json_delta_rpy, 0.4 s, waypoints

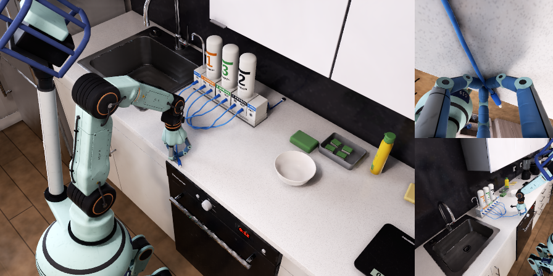R 319 56 912, -3 -8 -100, 16 -98 8, 7, tips 0 -11 134, 11 7 134, -10 5 134. Base. Camera -201 -886 2080, 41 58 -71, 81 -58 0

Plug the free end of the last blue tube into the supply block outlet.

{"arm": {"position": {"x": 0.1, "y": 0.0, "z": -0.8}, "grip": 0.00, "thumb": {"thumb_x": 0.0, "thumb_y": 5.4, "thumb_z": -3.9}, "index": {"index_x": -8.5, "index_y": -4.8, "index_z": -4.9}, "middle": {"middle_x": 7.0, "middle_y": -3.5, "middle_z": -5.6}}, "base": {"forward": 0.1, "left": 0.0, "turn_left": 0.0}}
